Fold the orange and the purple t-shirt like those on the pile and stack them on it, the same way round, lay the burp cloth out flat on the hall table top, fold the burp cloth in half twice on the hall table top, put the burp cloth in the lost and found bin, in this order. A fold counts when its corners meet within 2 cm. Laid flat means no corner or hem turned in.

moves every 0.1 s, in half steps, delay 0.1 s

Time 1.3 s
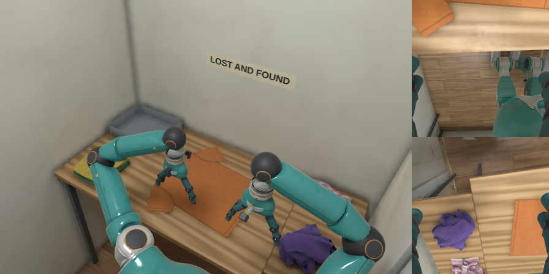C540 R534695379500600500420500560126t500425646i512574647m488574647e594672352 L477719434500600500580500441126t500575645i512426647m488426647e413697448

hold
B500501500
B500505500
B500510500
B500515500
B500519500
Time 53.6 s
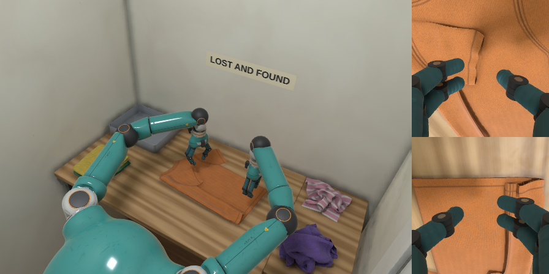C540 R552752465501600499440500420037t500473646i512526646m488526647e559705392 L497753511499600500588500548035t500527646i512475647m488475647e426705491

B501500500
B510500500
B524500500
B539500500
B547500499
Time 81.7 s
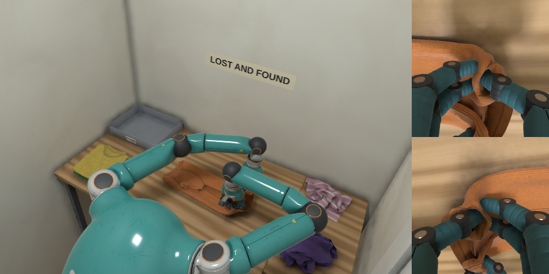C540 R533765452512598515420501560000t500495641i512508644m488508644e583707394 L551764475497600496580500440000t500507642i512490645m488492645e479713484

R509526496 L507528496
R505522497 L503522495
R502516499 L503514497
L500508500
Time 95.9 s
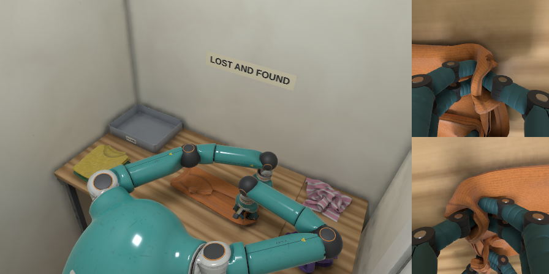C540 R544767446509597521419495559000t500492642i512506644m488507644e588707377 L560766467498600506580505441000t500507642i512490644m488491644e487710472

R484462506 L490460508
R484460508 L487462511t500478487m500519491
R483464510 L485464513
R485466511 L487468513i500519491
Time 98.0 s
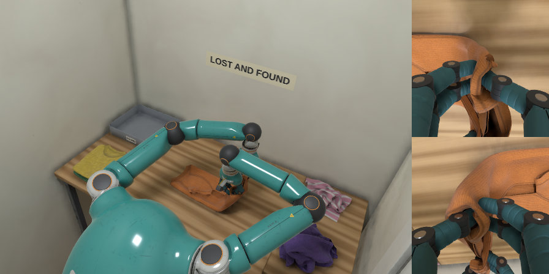C540 R527743457514598517420501560000t500492642i512506644m488507644e576694403 L543742479503600503580499441000t500507642i512490644m488491645e468699493

R454482530498502493500 L456488530493500496500
R454486530498502493500 L457490533493500496500
R456490530495502495500 L459492535493500496500
R455492532495500495500e449482547 L457494533493500496500
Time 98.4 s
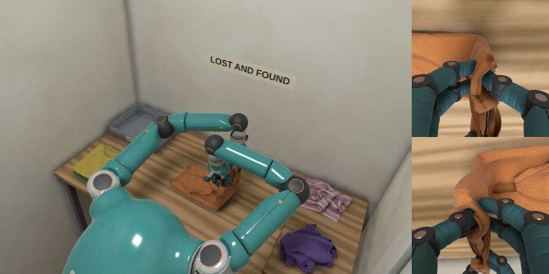C540 R517740464519597513421507561000t500492642i512506644m488507644e566691415 L534740486507600497580493441000t500507642i512490644m488491645e457700502

R457494533495500495500 L456496530493500496500
R456500530496502493500 L453502532493500496500
R454510530496502493500e441482539 L455510534491500496500
R451516531496502493500e438478534 L457514535491500494500
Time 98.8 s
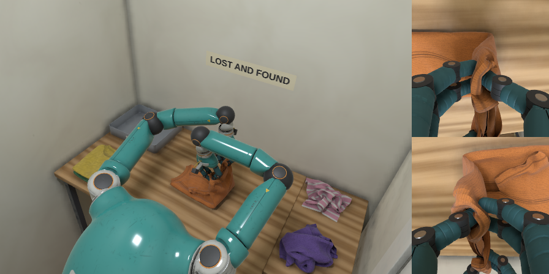C540 R508740471524597509422513561000t500492642i512506644m488507644e554687425 L524740493510599492580487441000t500507642i512490644m488491645e445702508

R454518530495502495500e440490535 L458516531493500494500
R454522528495502495500e442502535 L458518529493500496500
R456524529496502493500 L460522528491500496500
R459524527496502493500 L460526528491500494500
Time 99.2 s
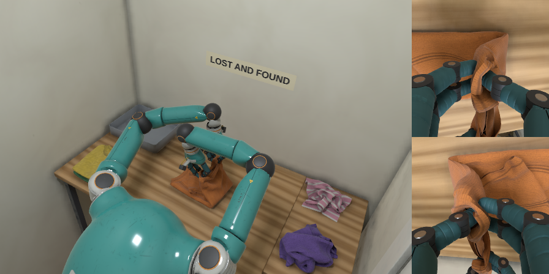C540 R498744478529596504424520562000t500492642i512506644m488507644e541687433 L515743499514598486579480442000t500507642i512491644m488491645e433706513

R460526528496502493500 L462526530491500494500
R462530528496502493500 L462530528491500494500
R463534526494502492500 L463534524491500494500m500519491
R463538524494502492500 L464538522491498494500
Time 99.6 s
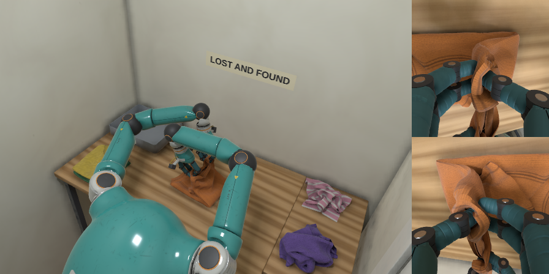C540 R490750484534594500427527562000t500492642i512506644m488507644e527691440 L506750505519596479578473444000t500508642i512491644m488491645e422712516

R468540521496502493500 L466538521491498494500
R471546518496502493500 L470540522491500494500
R472548516494502492500 L473544520491500494500
R478544513494500492500 L477542517493500494500
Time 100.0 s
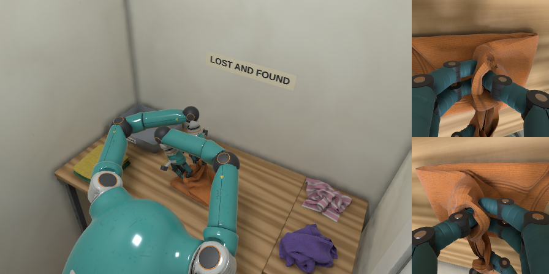C540 R483759488540592495430534562000t500492642i512506643m488507644e515699444 L499758510523593473577465447000t500508642i512491644m488491645e412717516

R483536510496500493500 L483538512493500494500
R490528508497502495500 L490530508495498495500
R495520505499502498500 L492522506497498497500e486504499
R498510501
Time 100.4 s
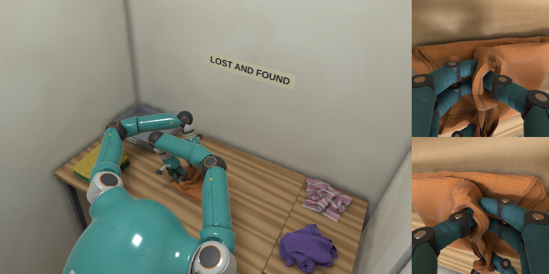C540 R480766491544589491432540562000t500492642i512506643m488507644e508704445 L496766512527591469576460449000t500508642i512491644m488491645e407721516

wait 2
L500500500
Rt500521488i500485493m500485493 Lt500478488i500517492
Rt500517491i500488495m500488495 L500502500502500500500t500480489i500516493m500517492
R500500500501498502500t500516492i500489496m500489496 L500502500503500503500t500481489i500515493m500516492
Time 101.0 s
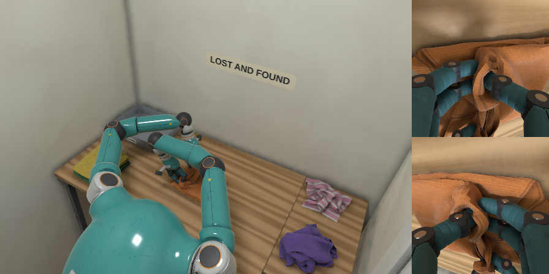C540 R480767491544589491432540562000t500492643i512506644m488507644e508704445 L496767512527591469576460449000t500508642i512491644m488491645e407720516

R498500500504498507500t500510495i500494497m500494497e517490498 L500500502504502507500t500487493i500510495m500511495
R498500500508498510500t500499500i500503501m500502501 L500498502506502510500t500500499i500500499m500500499
R498498501509496513500t500484502i500518502m500516502 L498498501509502513500t500517503i500486502m500485502
R495498503509496513500t500490502i500510502m500508502 L495498503511502513500t500511503i500492502m500492502
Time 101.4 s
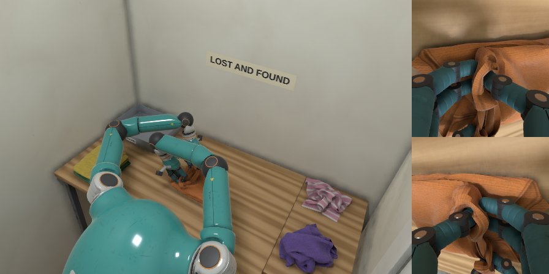C540 R479767491539592496429533562001t500491643i512508645m488509645e513702445 L495767513522594472578466447003t500509643i512489645m488489645e410719516

R490500506509496513500t500485502i500515502m500514501 L490500506509502514500t500517503i500486502m500486502
R484500508509496514500 L486500509509502514500t500509501i500492501m500492501
R483498510507498512500 L485500513509500513500t500505500m500494500
R481498510508498510500i500503500 L484500515508500510500i500498500
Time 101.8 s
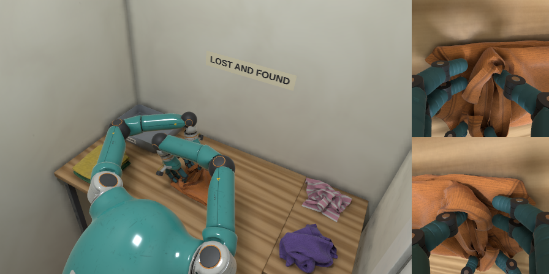C540 R476767493529596503424521562032t500475646i512524647m488524647e517702444 L493767514511597479580479443034t500526646i512476647m488476647e413717516

R479500511508496510500 L482500516508502510500
R481502512506496510500 L482502516508502510500
R481502512506498510500 L482502516508502510500
R479504511508498510500 L482502514506502510500t500501500
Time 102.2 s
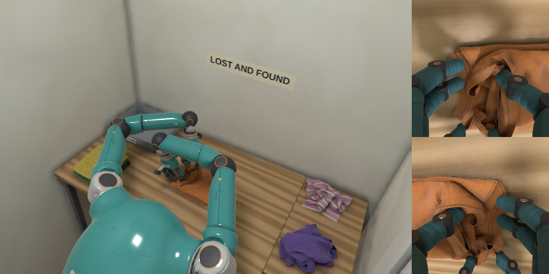C540 R472767495523597509422513561035t500473646i512526647m488525647e518703444 L489767518504599485580488442035t500526646i512475647m488474647e413716516

R479502511507498512500e502498500 L480502514508500510500
R481500512507498512500t500499500i500501500m500501500 L482500516507500512500t500502500i500499500m500499500
R482494514506498508500 L484496515506502510500t500501500
R485490513505498505500t500498500i500502500m500502500 L487492513505502505500t500501500i500498500m500498500
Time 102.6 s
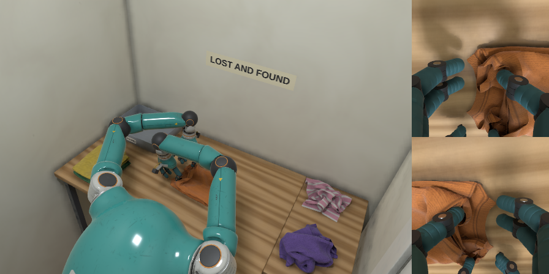C540 R468767498515598514420504560036t500473646i512526647m488526647e518703444 L485767521497599490581496441036t500527646i512474647m488474647e413715516

R487482509 L487482509t500501500
R490478506t500498500i500502500m500502500 L490476506t500502500i500498500m500498500
R495476503 L495474503
R498476501t500498500i500503500m500503500 L498474500t500503500i500497500m500498500
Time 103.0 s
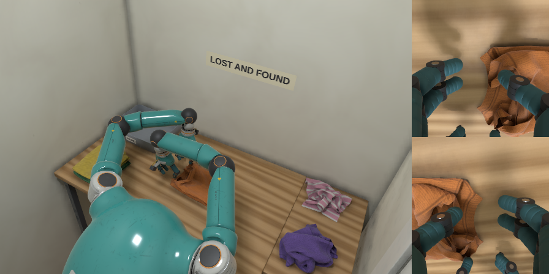C540 R464763500513598516420501560040t500471646i512528647m488528647e516701444 L482763524495600492580500440040t500529646i512472647m488472647e412712516

R500476500 L498476500t500502500
R502474499t500497500i500503500m500503500 L500476500t500503500i500497500m500497500
R504472499 L502474499
R504474499t500497500i500502500m500502500 L503474497t500502500i500498500m500497500
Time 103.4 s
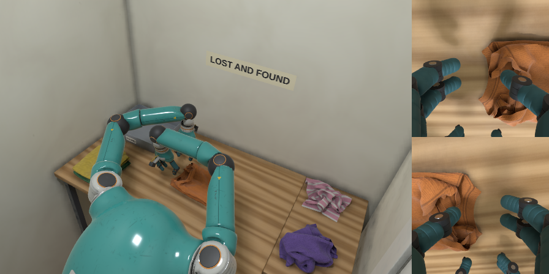C540 R465759500513598516420501560044t500469646i512530647m488530647e516699444 L482758524495600492580500440044t500531646i512470647m488470647e412711516

R504478499 L502478499
R505482497m500502500 L502482499t500501500i500498500
R503488497i500501500 L502486499t500501500
R503492497 L502490499
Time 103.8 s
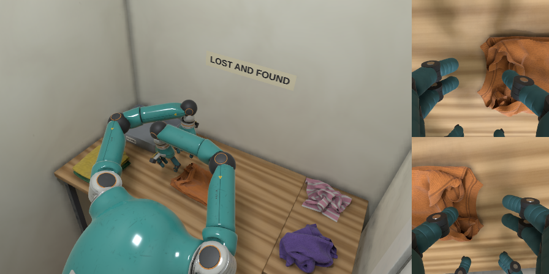C540 R466753499513598516420501560049t500466646i512532647m488532647e517696443 L483753523495600492580500440049t500533646i512468647m488468647e414709516

L502496499
hold
hold
L500500500
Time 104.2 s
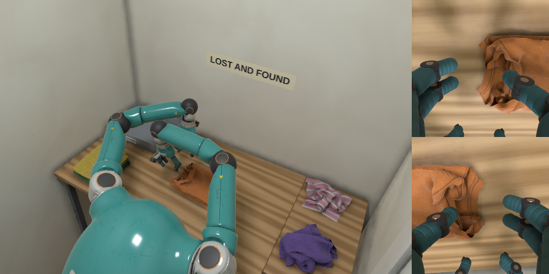C540 R466752499513598516420501560049t500466646i512533647m488533647e517696443 L483752523495600492580500440049t500534646i512467647m488468647e414708516

R500500500t500501500i500499500m500499500 Lt500499500i500501500
R504500499 L503500497
R509502496t500502500i500498500m500497500 L508502492500500502500m500501500
R516502492t500505499i500496499 L513502487t500495499i500504499m500505499
R521502489t500504500i500496500m500497500e524490493 L517502481498500501500t500496500i500504500m500504500
R526500488502500499500t500506499i500495499m500496499 L520502478t500493499i500506499m500505499e518496500
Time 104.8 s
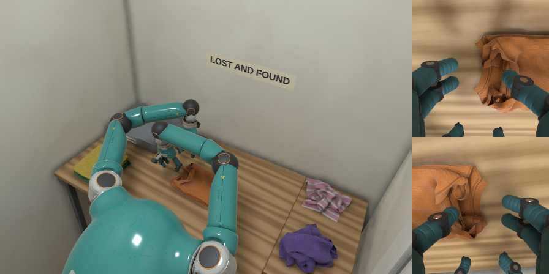C540 R469753498513598516420501560044t500470645i512530647m488531647e521695442 L485752521494599492580500440044t500531645i512469647m488470647e417709516

R528500484t500513497i500490498m500489498 L523502475498500501500t500485496i500512497m500512497e520496501
R531502483t500501500i500499500m500498500 L525502473498500501500t500499500i500501500m500502500e527498500
R532504485502500500500t500507498i500494499m500494499 L525508475497500503500t500493498i500506499m500507499
R531504489502500499500t500499502i500499501m500499501 L526506477t500502502i500500501m500500501
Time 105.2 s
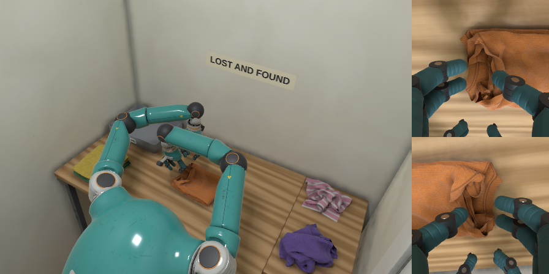C540 R474753495514598517420501560028t500478644i512523646m488524646e527694441 L489753516492599490580500440027t500521643i512477645m488478645e420708515

R529508489t500503500i500497500m500497500 L526506476498500501500t500497500i500502500m500502500
R528510486500500498500t500512497i500491498m500490498 L525508475498500501500t500489497i500509498m500509498
R528512486502500499500t500503501i500496501m500496501 L523510475498500501500t500498501i500503501m500503501
R530512487t500502501i500497501m500497501 L520510476496500501500t500499502i500502501m500502501
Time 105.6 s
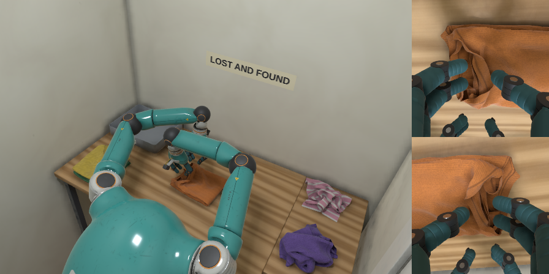C540 R481755492515597519420500560016t500485643i512518645m488518645e536694438 L495755509491599488580501440016t500515643i512482645m488483645e428710515

R530512487i500498501m500498501 L518510478t500501503i500501502m500502502
R530514487500500498500t500505499i500496499m500496499 L519512480498500501500t500499500i500501500m500501500
R528518486t500500501i500498500m500498500 L522518478500500502500t500489496i500509497m500509497
R526520488t500505499i500496499m500496499 L520522478t500497499i500502499m500503499
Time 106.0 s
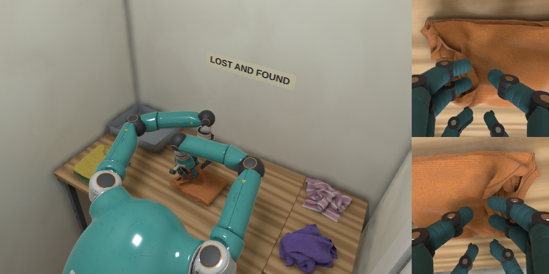C540 R487757489515597520420500560014t500485645i512516646m488516646e541695436 L499757505490599486580500440016t500517645i512483647m488484647e431711514

R523524489t500498501i500500501m500500501 L515524479t500493497i500506498m500506498
R520528493 L512526484t500505502i500498502m500497502
R515528495 L509528488
R506530499 L503530495
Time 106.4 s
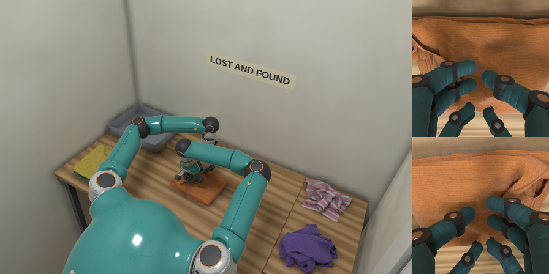C540 R493763487516597520420500560013t500485645i512514647m488515647e547699434 L503763500489598486580501440008t500512644i512487646m488488646e435714514

R495530505 L495530503
R483522512e483506510 L485524511
R475512517 L478514515
R471506518 L475506519
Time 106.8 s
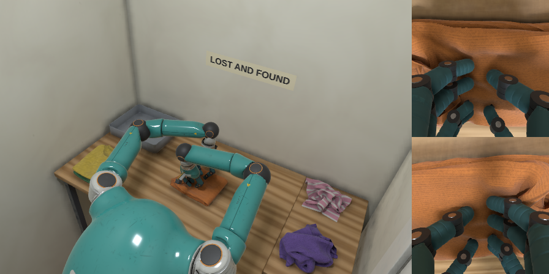C540 R491769488516597520420500560014t500484646i512515647m488515647e543701437 L501768501489598486580501440013t500516645i512485647m488485647e432716514

R471506518 L474502523
R471502518 L474500524
R469500517 L472500524
R469498517 L474500524
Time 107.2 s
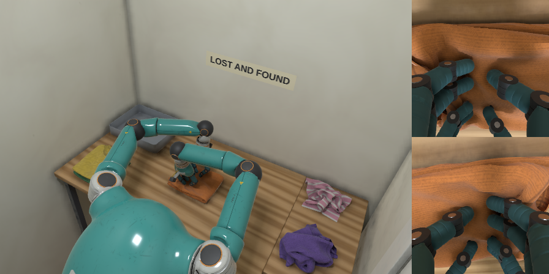C540 R485770492516597520420501560014t500484646i512515647m488515647e536703440 L495769506489598486580500440014t500516645i512485647m488485647e426716516

R471498518 L475500525
R471500518 L477502525
R469502517 L475504527
R467502517 L475504525
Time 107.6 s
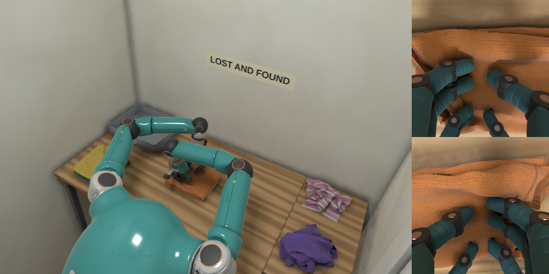C540 R478770496516597520420501560014t500484646i512514647m488515647e529704442 L490769512489598486580500440014t500516645i512485647m488485647e421716516

R467500517 L476502523
R468500515 L476500523
R468500513i500501500e464498506 L476498523
R471494511 L480494524e480490499
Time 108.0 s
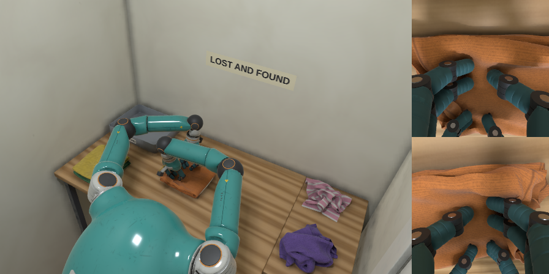C540 R471770500516597520420501560014t500484646i512515647m488515647e521705444 L485769517489598486580500440014t500516645i512485647m488485647e416716516

R475484510 L482486522
R482476506 L488474516
R487472503t500496500i500504500m500504500 L493468511t500504500i500496500m500496500
R492468500500500502500 L498464508502500499500
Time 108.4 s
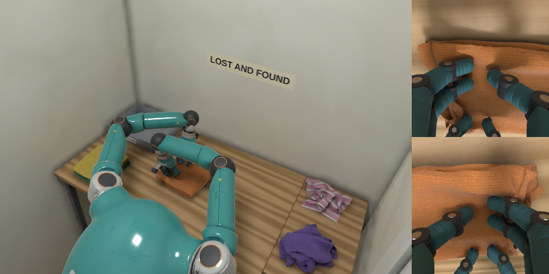C540 R466766501516597520420501560014t500484646i512515647m488515647e516702445 L481765521489598486580500440014t500516645i512485647m488485647e414713516

R497466497 L499464506t500504500m500496500
R499464496498500501500t500492500i500508500m500508500 L501464504503500497500t500509500i500491500m500491500
R497464495495500503500t500497500i500503500m500504500 L503466503505500497500t500504500i500496500m500496500
R499468496t500490500i500510500m500510500 L506470501505500497500t500510500i500489500m500490500
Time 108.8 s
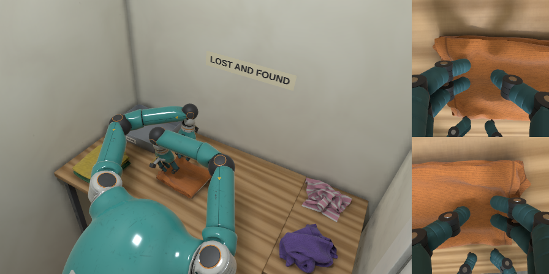C540 R465759501514597519420500560024t500479646i512520647m488520647e516700444 L481759523491599488580500440025t500522645i512480647m488480647e414711516

R501474496497500503500t500497500i500503500m500503500 L506476499505500497500t500503500i500496500m500496500
R503480497t500491500i500509500m500509500 L504482499t500508500i500491500m500491500
R502486499 L504486501502500499500t500506500
R502494499
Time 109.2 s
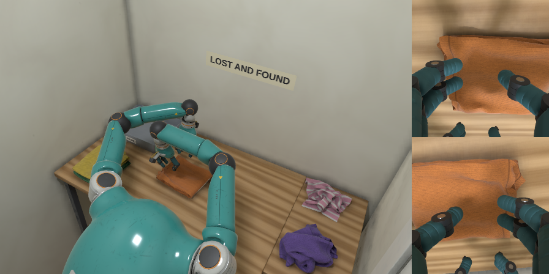C540 R465753500512598517420500560043t500469646i512529647m488529647e517697443 L482753523493599491580500440044t500531645i512470647m488470647e414708515

L500498500
hold
hold
R502502499498500500500t500498500i500502500m500502500 L503502497t500502500i500498500m500498500
R507504496t500496500i500504500m500504500 L506504491t500504500i500496500m500496500
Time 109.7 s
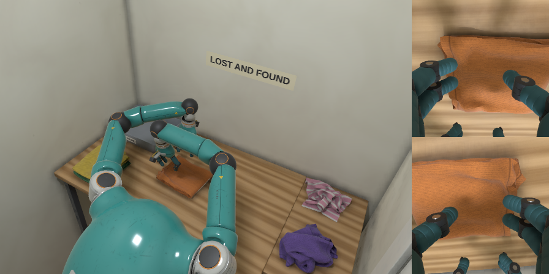C540 R465753500512598517420500560050t500466646i512533647m488533647e517697443 L483752523493599492580500440050t500534645i512467647m488467647e414708515

R513508491t500495500i500506500m500505500 L511508488t500505500i500495500m500495500
R516512485500502502500t500497500i500503500m500503500e526498496 L514512485500500498500
R518516484498500501500t500492500i500508500m500508500 L514516483t500508500i500492500m500492500
R518518484498500501500t500496500i500504500m500504500 L514518483t500504500i500496500m500496500
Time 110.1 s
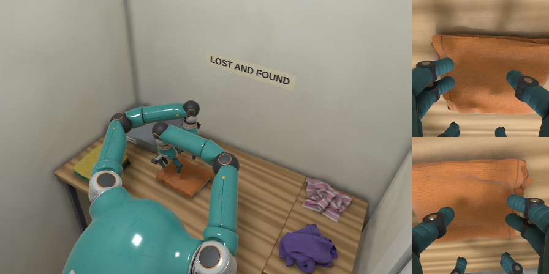C540 R468755497512598516420500560059t500462646i512537647m488537647e522697443 L485754520494600492580500440060t500539645i512462647m488462647e416709516

R516522485498500501500t500490500i500511500m500511500 L514522483502500499500t500510500i500490500m500489500
R515526489496500501500t500496500i500504500m500504500 L514524485t500504500i500496500m500496500
R512528493t500490500i500510500m500510500 L511526490t500510500i500490500m500490500e508502500
R509532496 L508530492
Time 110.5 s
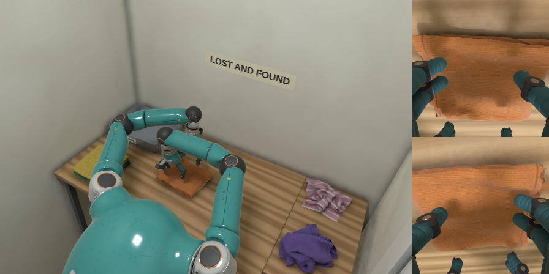C540 R472760494511598513420501560076t500453646i512546647m488546647e526700442 L488759516495600493580500440076t500547645i512454647m488454647e418711516

R505532497500502502500 L507532496
R501534494i500503499m500503499 L505532497
R502526499500500500500 L504526499
R502522500 L502524499
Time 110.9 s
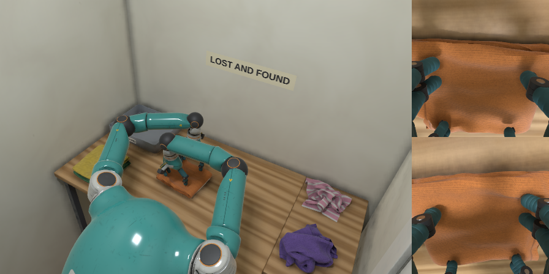C540 R473767494510599513420500560089t500447646i512553647m488552647e528703443 L490766515495600493580500441089t500554645i512448647m488448647e418714516

R502516500 L500518500
R500512498 L500512500
L500506500
hold
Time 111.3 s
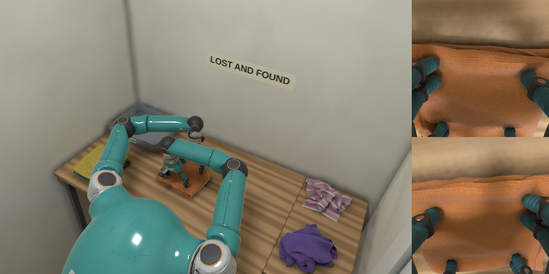C540 R473770493511599513420501560090t500446646i512553646m488553646e528705443 L490769515495600493580500441090t500554645i512448647m488447647e418715516

hold
hold
R500504498500496500500 L499502498500496500500
R503506495500494500500 L495506497500492500500
R505506489500490500500 L493504494500490500500
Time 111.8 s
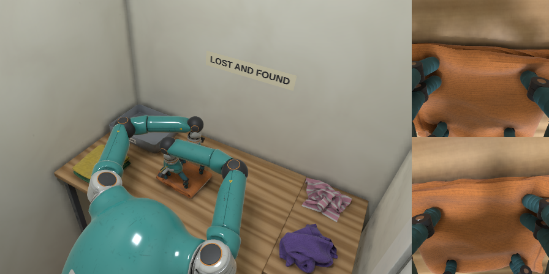C540 R473770493510599513419501559090t500446646i512553646m488553646e529705443 L490770515495600493582500442090t500554645i512448647m488447647e418715516

R506504485500486500500 L493502494500486500500
R509502481500482500500 L494502492500482500500
R511500482500480500500t500499499 L492502490500480500500
R511500480500478500500 L491500487500478500500
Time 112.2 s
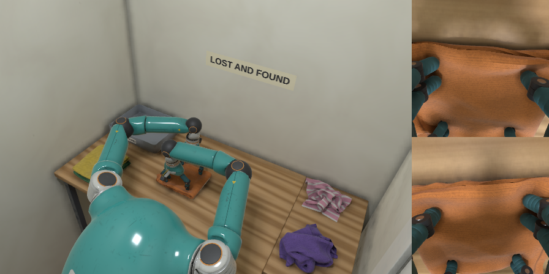C540 R475771490509599515413500549090t500447646i512554646m488553646e533705441 L488770513496600493588500452090t500554645i512448647m488447647e415715516

R511502480500478500500 L491498487500478500500i500499499
R511502480500478500500t500499500i500499501 L491500487500480500500
R513500480498478500500 L493502488500480500500
R511500480498480500500 L493502486500478500500
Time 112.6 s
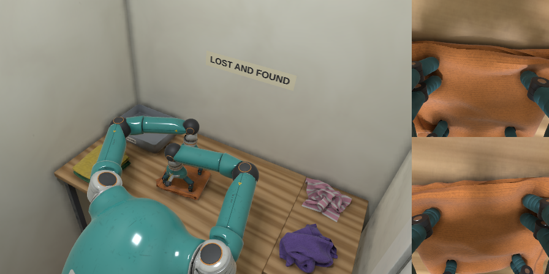C540 R477771485506599516406500534091t500446645i512554647m488553646e539706439 L486770511497600492594500467090t500554645i512447646m488447647e413715516

R511500480500480500500i500498500 L493502486500478500500
R512500482500478500500 L493500488500480500500
R514498483500478500500 L491500487500480500500i500500501
R512500482500480500500e524492487 L489500485498478500500
